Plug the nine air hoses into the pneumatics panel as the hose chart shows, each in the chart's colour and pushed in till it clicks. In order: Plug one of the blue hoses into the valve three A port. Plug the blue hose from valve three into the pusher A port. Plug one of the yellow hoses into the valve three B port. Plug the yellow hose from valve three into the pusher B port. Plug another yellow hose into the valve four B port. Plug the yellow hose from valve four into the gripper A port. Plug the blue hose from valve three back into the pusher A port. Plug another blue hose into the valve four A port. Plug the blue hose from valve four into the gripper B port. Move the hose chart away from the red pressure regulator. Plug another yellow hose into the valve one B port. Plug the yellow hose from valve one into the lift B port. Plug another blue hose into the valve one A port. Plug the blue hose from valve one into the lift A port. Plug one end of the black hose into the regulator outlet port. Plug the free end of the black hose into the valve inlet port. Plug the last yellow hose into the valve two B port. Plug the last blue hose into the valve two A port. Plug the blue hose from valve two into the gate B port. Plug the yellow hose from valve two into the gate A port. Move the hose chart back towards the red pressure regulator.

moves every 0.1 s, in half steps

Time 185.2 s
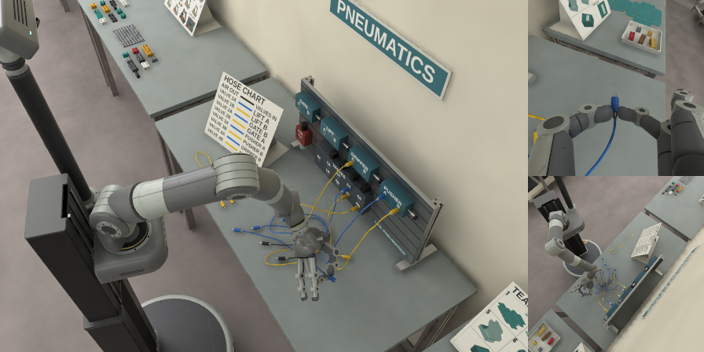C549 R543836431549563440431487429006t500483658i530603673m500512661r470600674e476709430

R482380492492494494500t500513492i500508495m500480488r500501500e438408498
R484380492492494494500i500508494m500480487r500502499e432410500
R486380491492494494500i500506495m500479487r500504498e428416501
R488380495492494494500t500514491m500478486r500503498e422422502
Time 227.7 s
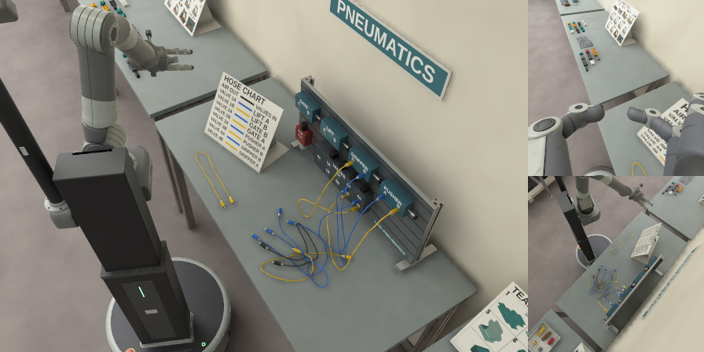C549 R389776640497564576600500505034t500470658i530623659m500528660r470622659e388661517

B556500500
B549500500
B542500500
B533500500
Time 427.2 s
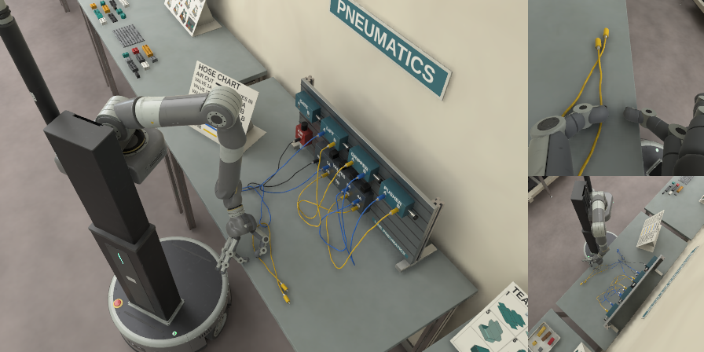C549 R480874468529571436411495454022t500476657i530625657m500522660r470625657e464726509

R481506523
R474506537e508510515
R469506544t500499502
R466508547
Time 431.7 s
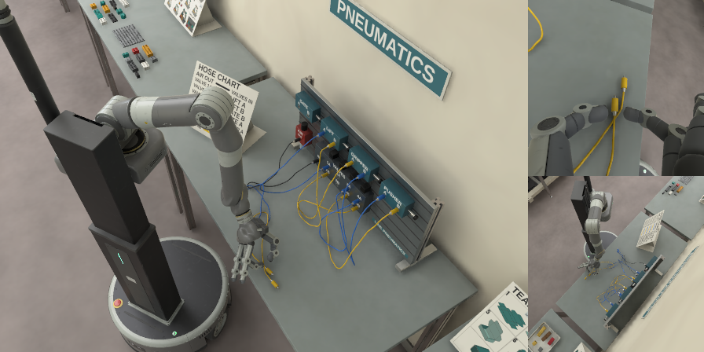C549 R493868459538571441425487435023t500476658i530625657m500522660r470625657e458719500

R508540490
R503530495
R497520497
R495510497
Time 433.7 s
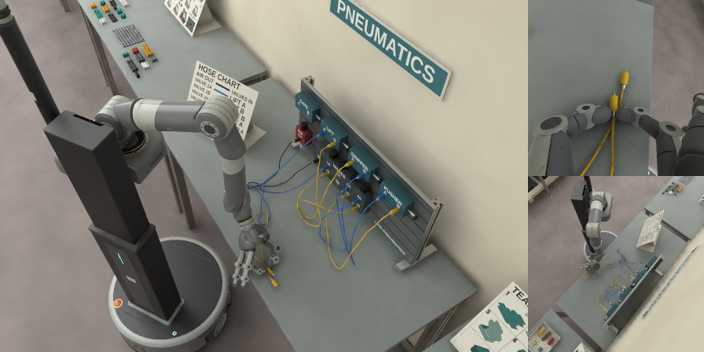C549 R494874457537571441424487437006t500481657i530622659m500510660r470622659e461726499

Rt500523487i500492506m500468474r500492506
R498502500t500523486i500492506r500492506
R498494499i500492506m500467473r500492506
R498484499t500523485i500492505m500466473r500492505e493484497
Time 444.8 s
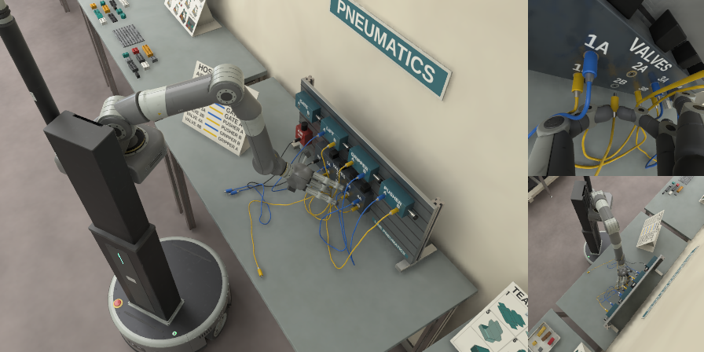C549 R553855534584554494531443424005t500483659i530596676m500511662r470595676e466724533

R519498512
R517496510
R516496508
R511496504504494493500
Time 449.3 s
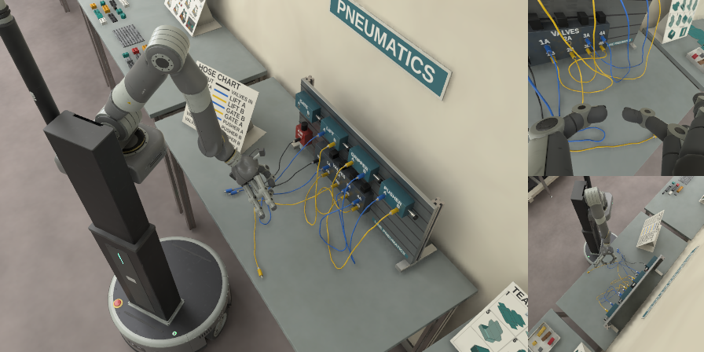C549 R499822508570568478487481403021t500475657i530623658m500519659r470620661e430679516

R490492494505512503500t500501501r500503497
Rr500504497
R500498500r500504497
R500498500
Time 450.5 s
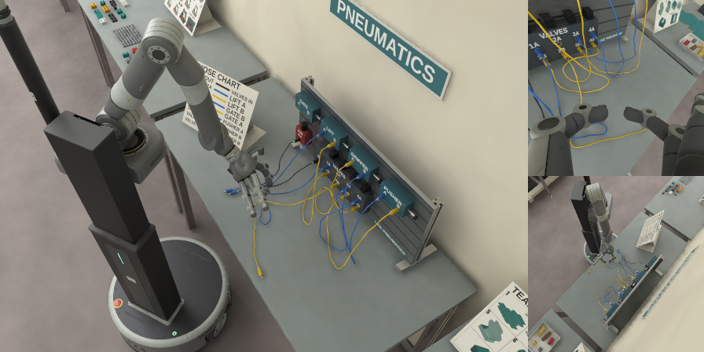C549 R496820508566570471476483405023t500476658i530625657m500522660r470623659e428676521

R466494522500538502500
R463494525500544502500
R461494526500546502500
R461494526500546502500
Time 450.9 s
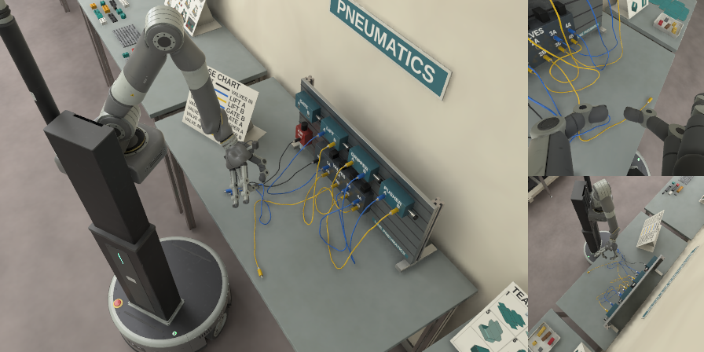C549 R488819513553571453447484416023t500476658i530625657m500522660r470623659e428675534

R459492526502546501500
R459492526502548501500
R457494527500552502500e505506528
R456498529500556502500
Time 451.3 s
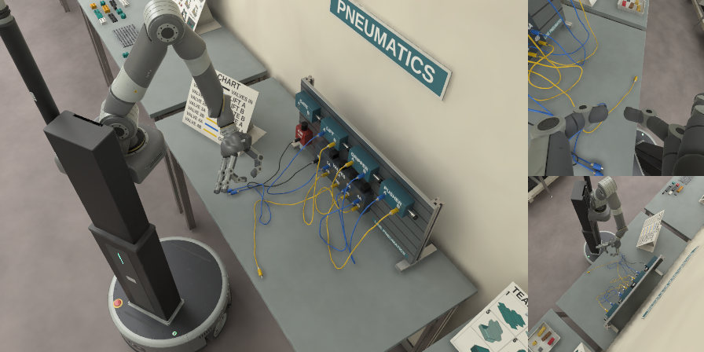C549 R478817518533572438421485441023t500476658i530625657m500522660r470623659e427675542

R456502533502560501500
R461508536502562501500
R464514537502562501500
R470522536500562502500
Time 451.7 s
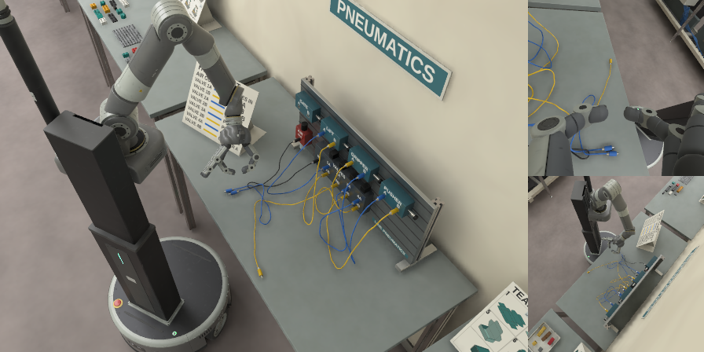C549 R468819526503573432403486481023t500476658i530625657m500522660r470623659e431679548

R478530536500564500500e552544512
R482538537500564500500
R487542534500560500500e561554490
R490540529500550500500e566556447
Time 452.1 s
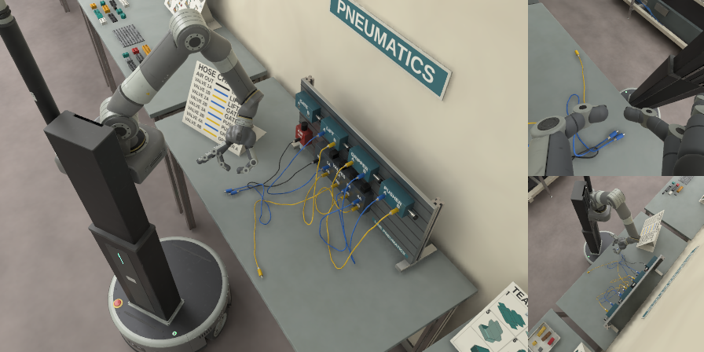C549 R463826534472573438405487528023t500476658i530625657m500522660r470623659e443689549

R495534522500540500500e564558413
R496530517502536500500e557560402
R494536520502538500500e555574392
R494544526500546500500e554598380
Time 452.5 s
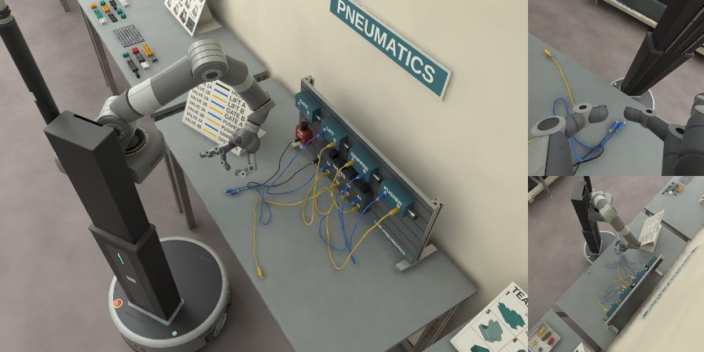C549 R461834540455573449417487554023t500476658i530625657m500522660r470623659e456703529

R499554529500552500500e547610386
R504568526500550500500e536606417
R507582521500544500500e529600450
R510586518500532500500e523586476
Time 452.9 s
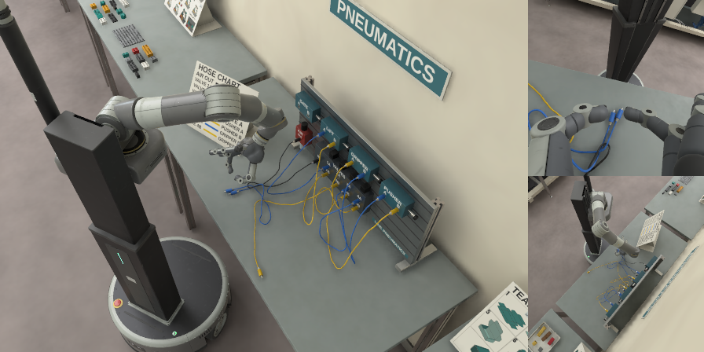C549 R462848546439573468442488581023t500476658i530625657m500522660r470623659e465727511

R515576511501522498500e517566492
R511554504501514498500e509542496
R506532501501508498500e506526499
R502516501e501510498
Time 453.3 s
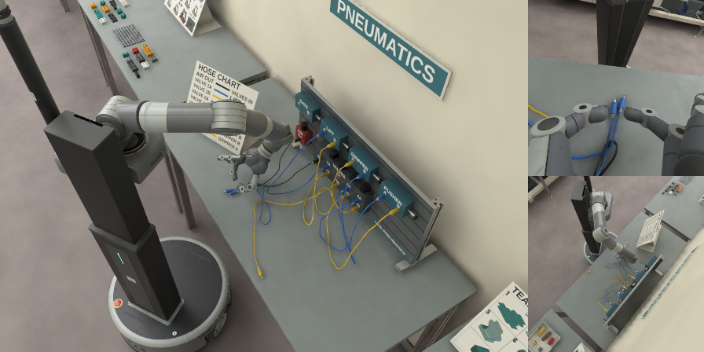C549 R464861547436573476453487587023t500476658i530625657m500522660r470623659e468738511

Re499502496
hold
R500500500
hold
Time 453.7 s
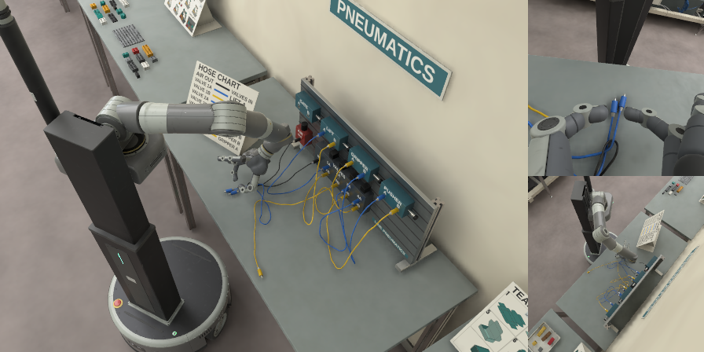C549 R464861548436573476453487587023t500476658i530625657m500522660r470623659e467738510

hold
R490510494
R481520488498498499500
R475530481495498497500
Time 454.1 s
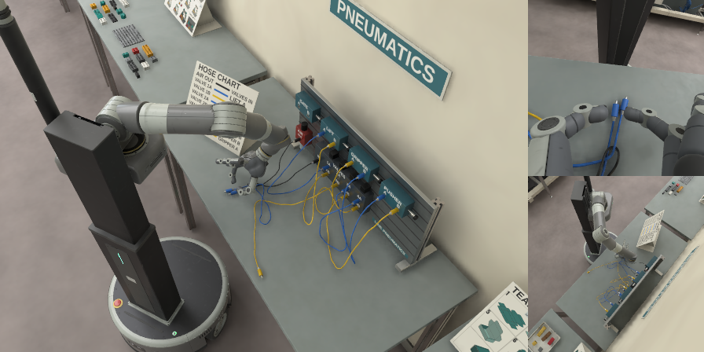C549 R461865546437574475452489587023t500476658i530625657m500522660r470623659e468739510

R470534478495496497500
R478532485
R490526494e503522497
R500522498500500498500e504522499
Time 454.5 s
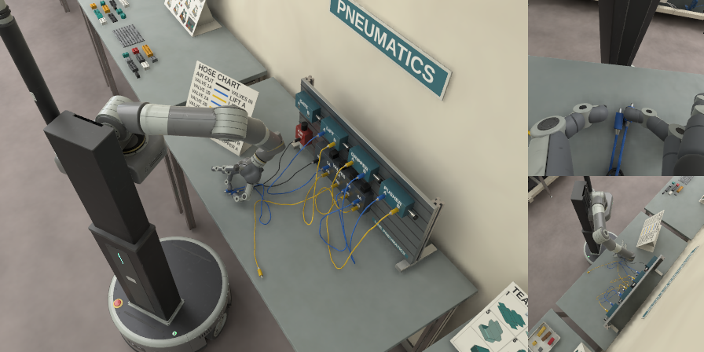C549 R458871543438574473451491587023t500476658i530625657m500522660r470623659e468743510

R500518500
hold
R498506500
R488506503
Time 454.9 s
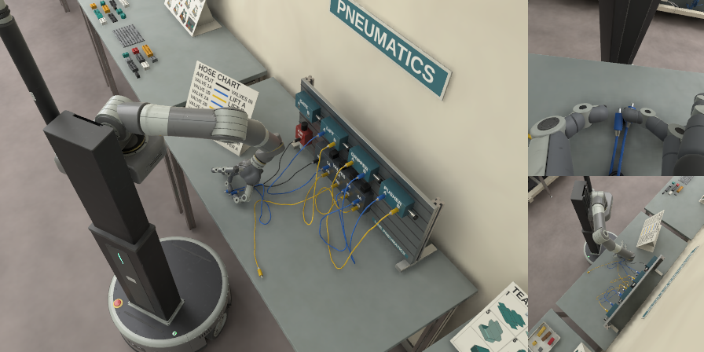C549 R457872543439574473451491586020t500476658i530625657m500519658r470623659e468744509

R477504507m500503503
R465504508m500505504
R457504510m500507505e500502500
R455504509m500508506
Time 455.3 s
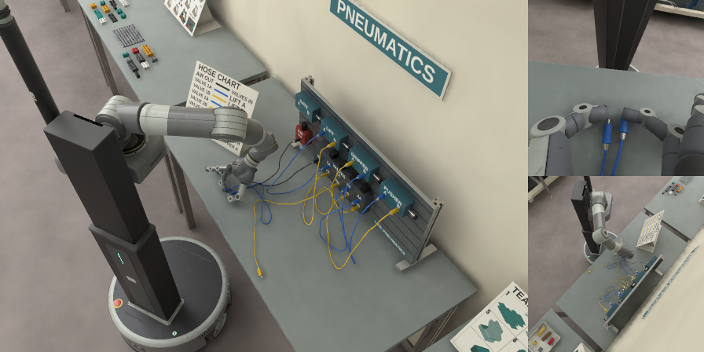C549 R450873545439574473451491587022t500476658i530625657m500521660r470623659e468743509

R459500508m500507505
R473478506m500501501r500502498
R491460504500502502500m500498498r500503497
R530460505501508504500e494480491
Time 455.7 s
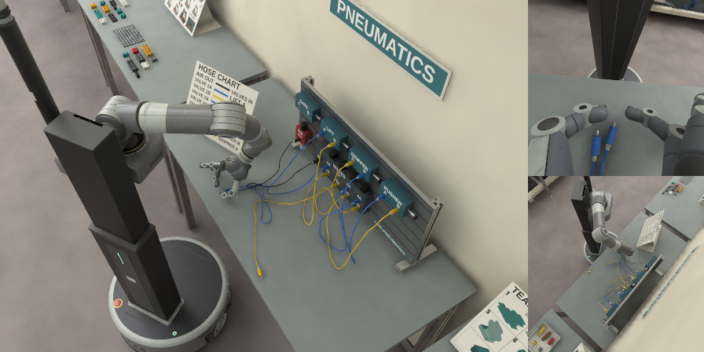C549 R446867546438574474452491587024t500476658i530625657m500524661r470622659e467738509

R563468508501514506500m500498498e498500492
R582478509501516506500e501512494
R583484511501516506500e502540481
R562490508501514506500e498552467
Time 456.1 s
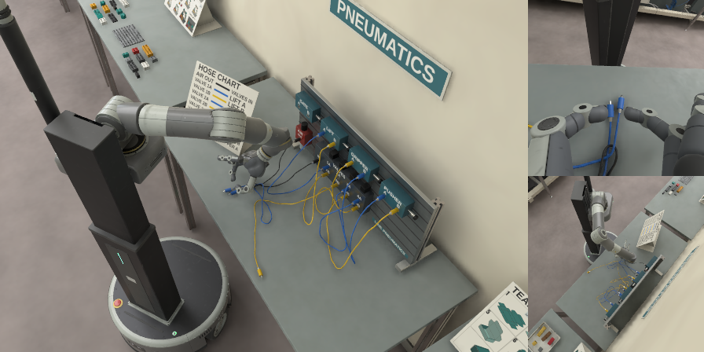C549 R463862548433572482463488592023t500476658i530625657m500523660r470622659e467741506

R537494501503508503500e497544470
R519498502500504502500e498528484
R509500502e498514492
hold
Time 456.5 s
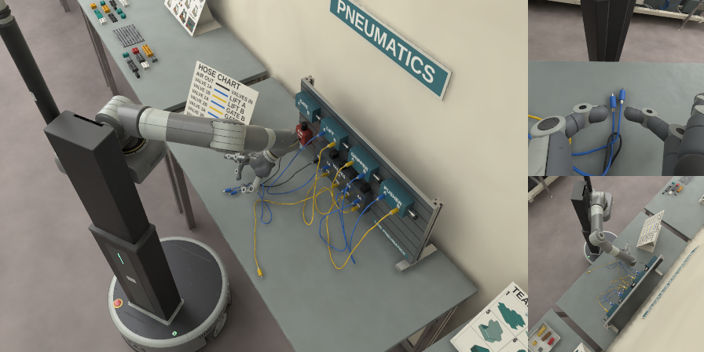C549 R467862549431571485466487593023t500476658i530625657m500523660r470622659e467748502

hold
hold
hold
R494510499500492500500
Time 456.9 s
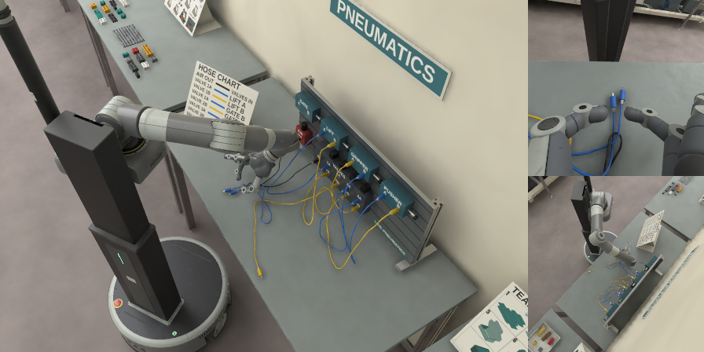C549 R467862548432571484465487593023t500476658i530625657m500523660r470622659e466748502

R486522495502484500500
R482534492502476500500
R480542492500472500500
R485542497500482500500e505530513
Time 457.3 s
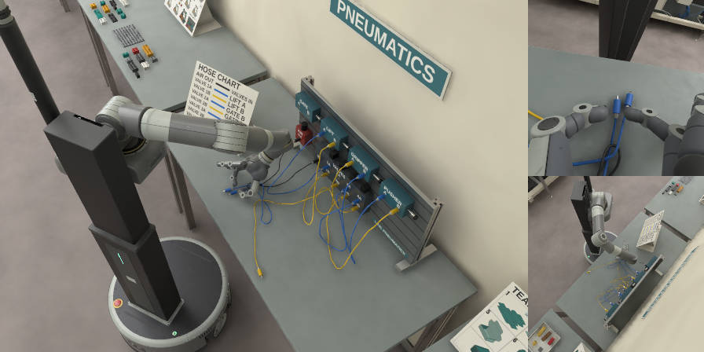C549 R463870547435571473449486585023t500476658i530625657m500523660r470622659e468752505

R494534499500494498500e503532505
R496522501
R495510505
R497504507t500503500m500496500r500502498
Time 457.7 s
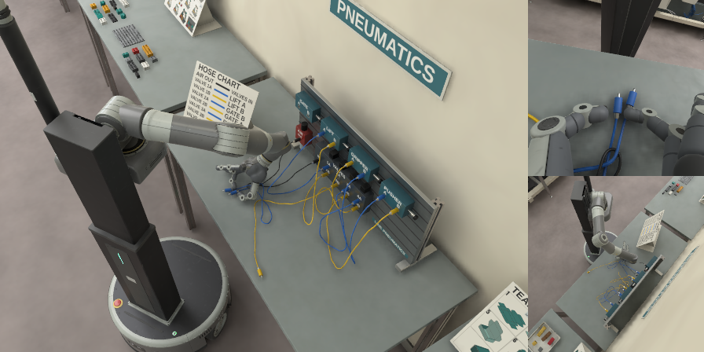C549 R462874547436572472448487585023t500476657i530625657m500522660r470622659e468756506

Rt500504500m500495500
R499504502m500495500
Rt500503501m500495500
Rt500502501m500495500
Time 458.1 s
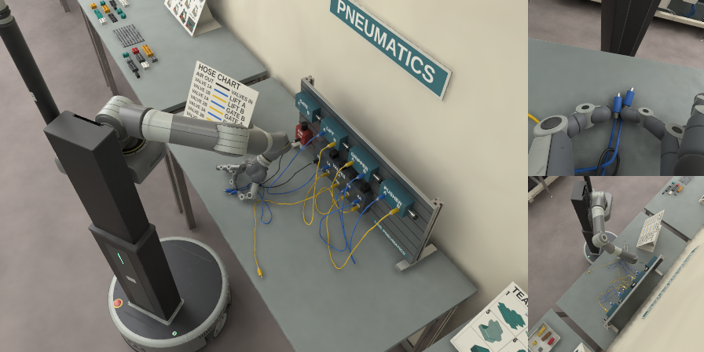C549 R462874547436572472448487584013t500480657i530625657m500517660r470622660e468756506

Rt500502501m500495500
Rt500503500m500495500
Rt500504500m500495500
Rm500495500
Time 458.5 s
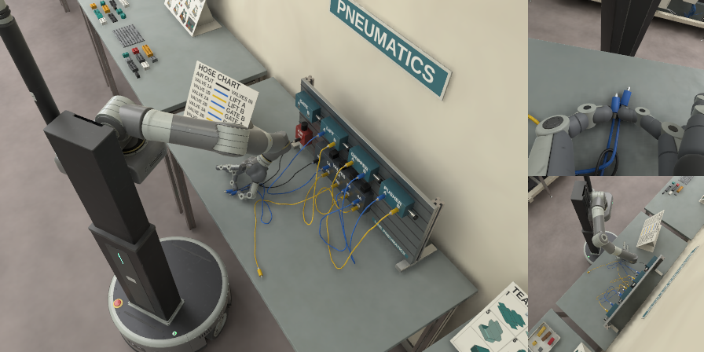C549 R462874547436572472448487584007t500482658i530625657m500513660r470622660e468756506

Rt500502499m500495497
R498502500t500503498i500498502m500493496r500501499
R496492499t500504498i500497503m500492496r500499500
R493478496i500496504r500499501
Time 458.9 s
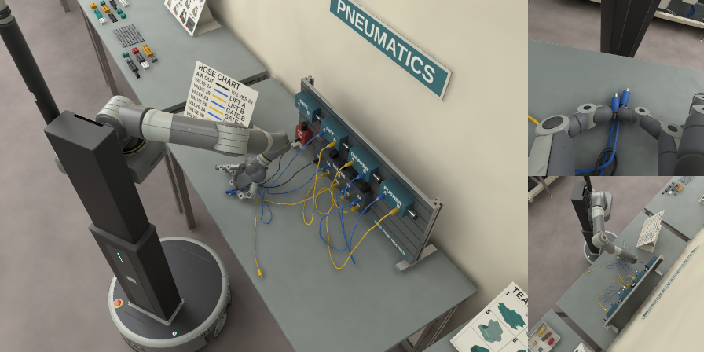C549 R462873547436572472448487584006t500482658i530623659m500512660r470619662e468756506

R487472491t500505497i500496503m500491495
R486472485t500506497i500496503m500490495r500500499
R489482488i500497503m500489494r500498501
Rt500507497i500499501r500496503e498502492
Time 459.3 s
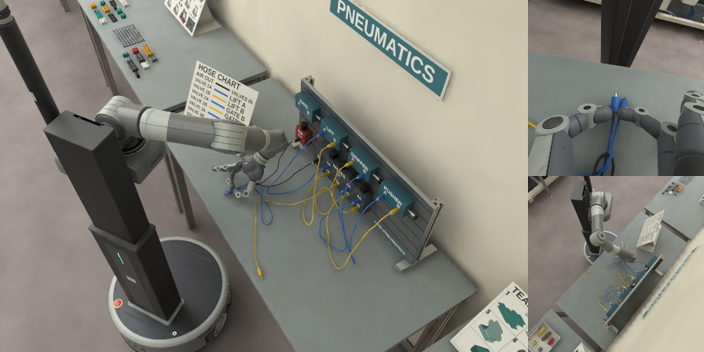C549 R459868545436572472448487585006t500482658i530615665m500512661r470617663e467750503

R498498500t500508496i500499500m500488493r500492506
Ri500498502m500487493
Rt500509496i500497502m500486492r500492505
Rt500509495i500494504m500485491r500494504
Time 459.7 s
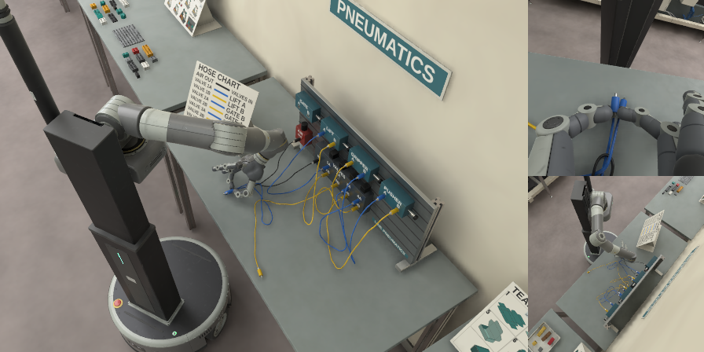C549 R459868545436572472448487585006t500482658i530613667m500512661r470609669e467751502

Rr500494503
Rt500510494i500494504m500484490r500494503
Ri500494503m500483490r500495503
R497500497t500511494i500494503m500482489r500493503
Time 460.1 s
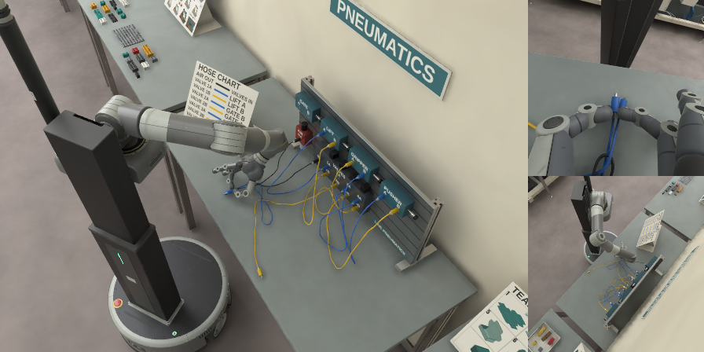C549 R459868545436572472448487585006t500482658i530605671m500512661r470602673e467751502

R489502486i500495503r500493503
R478504476i500494503
R470504470
R466504469500498500500e485496464
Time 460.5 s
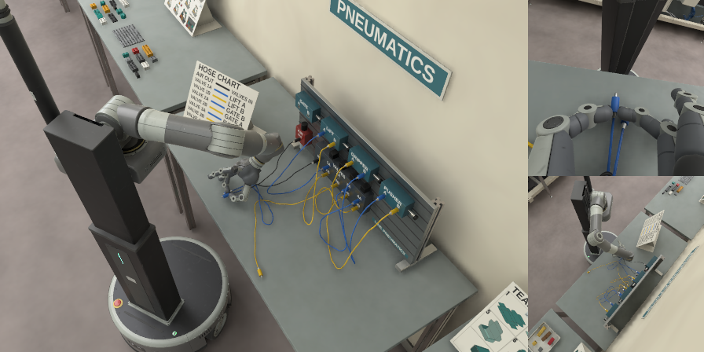C549 R454869539436572472448487584006t500482658i530599675m500512661r470596675e465749499

R463504466500496500500i500496502r500498501
R459504467500496500500
R457506465501494498500e484490467
R455508466501494498500e484496467
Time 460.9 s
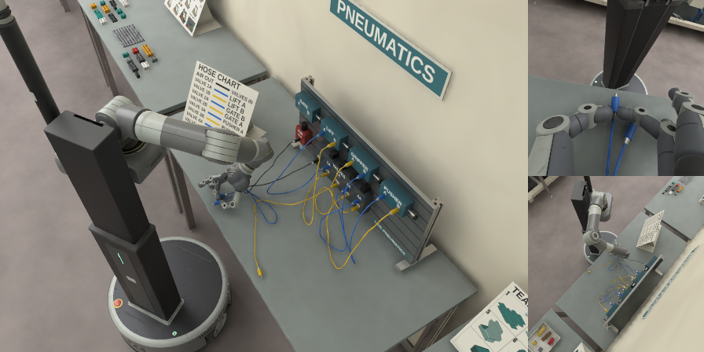C549 R445870532438573470444487582006t500482658i530596676m500512661r470595676e462748491

R453506466500494498500e485496471
R456506469500494498500i500499500e485496473
R463504474500494498500t500513492m500479486e486500475
R471504480t500515490m500475483r500498501e493498487
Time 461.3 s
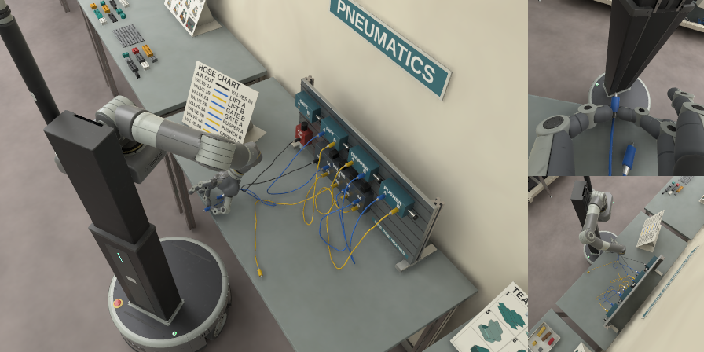C549 R436871526440574468441487580006t500483658i530594676m500512661r470597675e458747484

R483504488t500516490m500474482
R495504495498498500500t500517489i500502499m500473481r500499501
R498504499t500518489i500503499m500472480r500499501
Ri500504498r500501500
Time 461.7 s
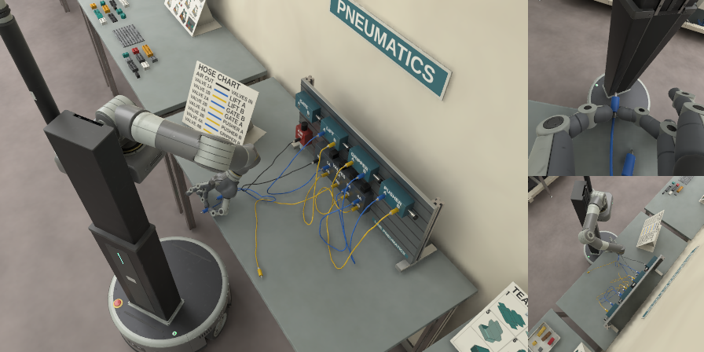C549 R435871524440574468441486580006t500483658i530596676m500512661r470599674e458747483

Rt500519488m500471479
Ri500502499m500470478
Rt500519487m500470477
Rm500469476r500498501
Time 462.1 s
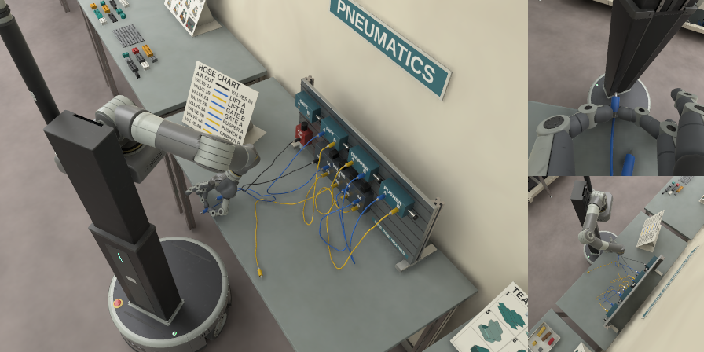C549 R435871524440573468441486579006t500483659i530599674m500512661r470600674e458747483

hold
Rt500520486i500499501m500468475
hold
Rt500521485i500498501m500467473r500497502
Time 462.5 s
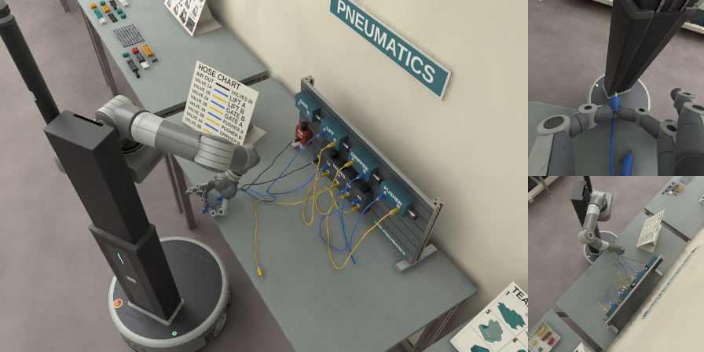C549 R435871524440573468441486579006t500483659i530598675m500512661r470600674e458747483

hold
Rt500522485i500498501m500466472r500495502
Ri500498501r500496502
hold
hold
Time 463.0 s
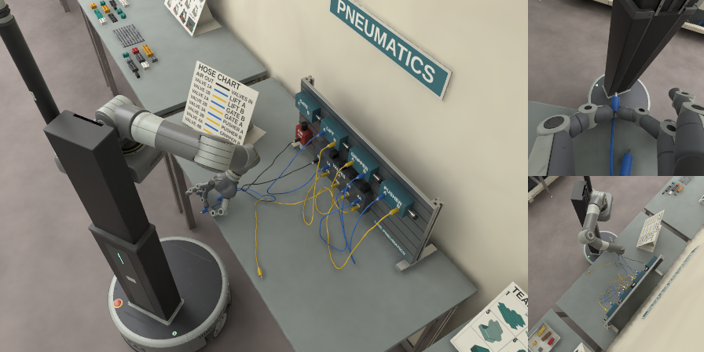C549 R435871524440573468441486579006t500483659i530596676m500512661r470599674e458747483

hold
hold
hold
hold
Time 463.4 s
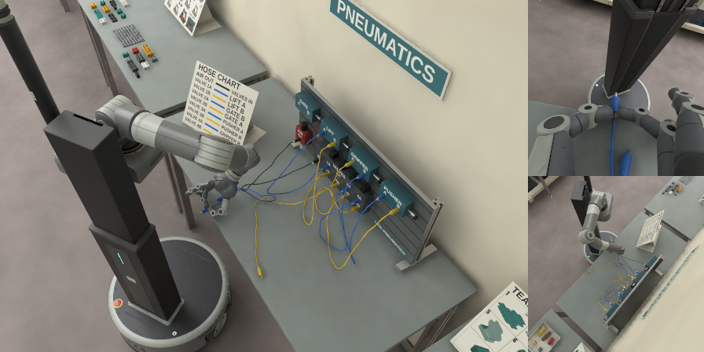C549 R435871524440573468441486579006t500483659i530596676m500512661r470599674e458747483

hold
hold
hold
hold
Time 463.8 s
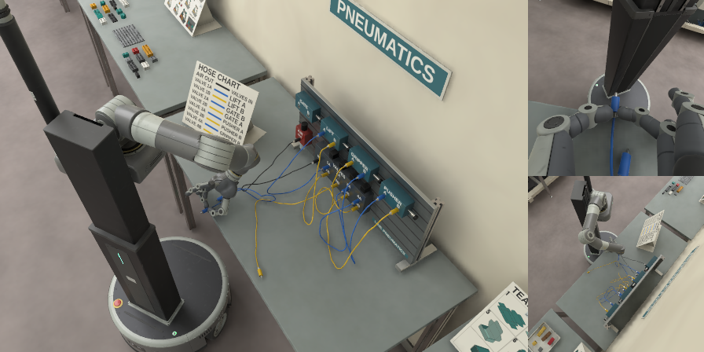C549 R435871524440573468441486579006t500483659i530596676m500512661r470599674e458747483

hold
hold
hold
hold
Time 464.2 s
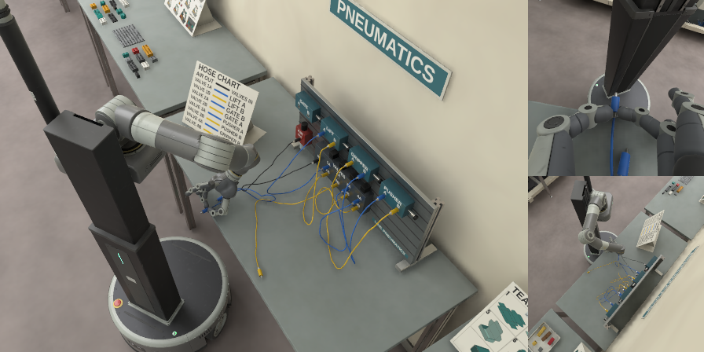C549 R435871524440573468441486579006t500483659i530596676m500512661r470599674e458747483

hold
hold
hold
hold
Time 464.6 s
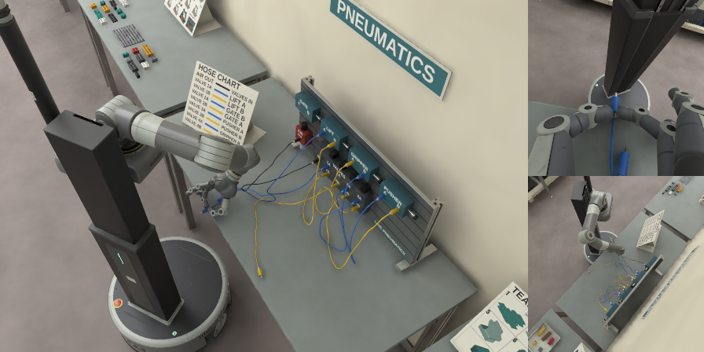C549 R435871524440573468441486579006t500483659i530596676m500512661r470599674e458747483

hold
hold
hold
hold
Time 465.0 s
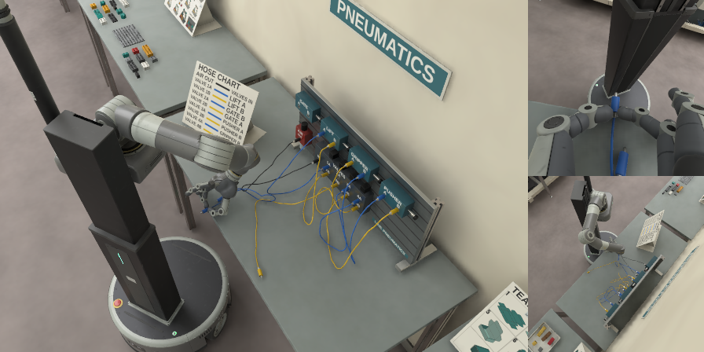C549 R435871524440573468441486579006t500483659i530596676m500512661r470599674e458747483

hold
hold
hold
hold
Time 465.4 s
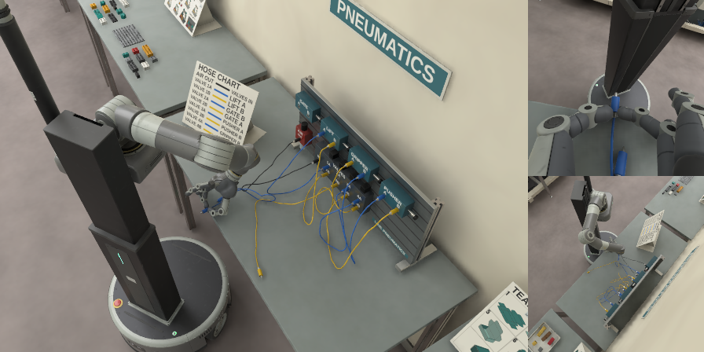C549 R435871524440573468441486579006t500483659i530596676m500512661r470599674e458747483

hold
hold
hold
hold
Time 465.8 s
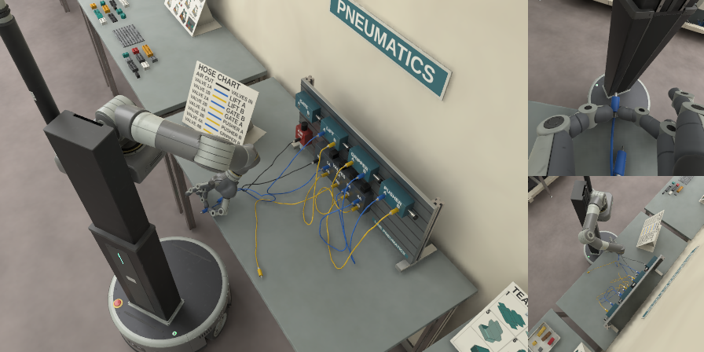C549 R435871524440573468441486579006t500483659i530596676m500512661r470599674e458747483

hold
hold
hold
hold
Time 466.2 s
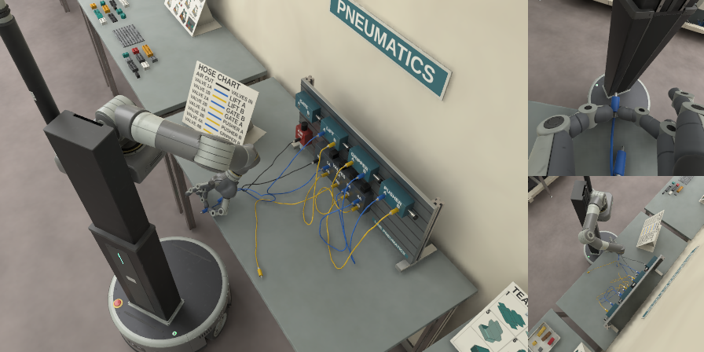C549 R435871524440573468441486579006t500483659i530596676m500512661r470599674e458747483

hold
hold
hold
hold
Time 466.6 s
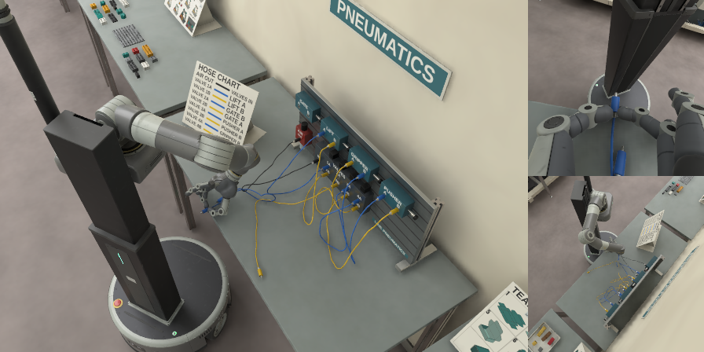C549 R435871524440573468441486579006t500483659i530596676m500512661r470599674e458747483

hold
hold
hold
R490500492e505484513
